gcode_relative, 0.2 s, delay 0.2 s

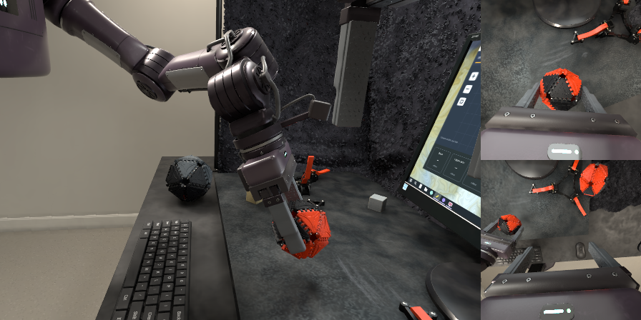R 515 -358 263, 0 0 -100, 0 -100 0, 110. L 542 -158 80, 42 -18 -89, -41 -91 0, 78. Camera 398 -507 286, 15 95 -29, 99 -15 4

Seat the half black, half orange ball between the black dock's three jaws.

T2 G91 G1 X2.1 Y8.1 Z1.5 A0.0 B0.0 C0.0 S68.5
